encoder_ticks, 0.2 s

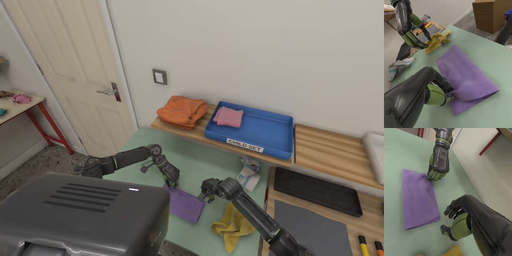R joints 51 34 -67 104 53 -64 21, 456 -43 103, -11 1 -99, 71 70 -7, 25, tips 15 27 124, 21 67 125, 4 67 125, -13 67 122, -27 69 110. L joints 58 37 -76 68 106 -68 -75, 478 165 36, -10 2 -99, 10 100 1, 1, tips 14 -37 126, 21 -54 126, 4 -52 126, -13 -47 121, -27 -49 109. Torso joints 449. Base. Camera 28 -136 923, 69 28 -67, 37 -93 0
2632,2431,1284,3232,2646,1324,2282,25,15,27,124,21,67,125,4,67,125,-13,67,122,-27,69,110,2709,2465,1186,2821,3259,1276,1194,1,14,-37,126,21,-54,126,4,-52,126,-13,-47,121,-27,-49,109,449,0,0,2048

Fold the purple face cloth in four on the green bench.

2632,2431,1284,3232,2646,1325,2282,25,15,26,124,21,67,125,4,67,126,-13,67,122,-27,69,110,2707,2453,1187,2795,3261,1273,1178,0,18,-63,115,20,-39,120,5,-46,123,-13,-47,121,-27,-49,109,449,0,0,2048
